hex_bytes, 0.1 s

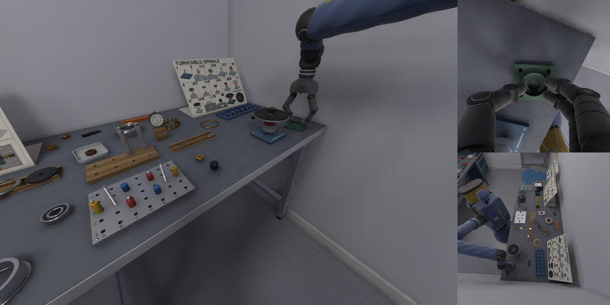R 321 274 681, 3 100 -2, 82 -4 -57, 33, tips 0 -26 174, 15 30 178, -15 30 177. Base. Head -3 34. Camera 315, 0 56 83, 100 0 0

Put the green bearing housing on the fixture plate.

800800800800800800E128007E77FC80081F80D80081D806800800800800800
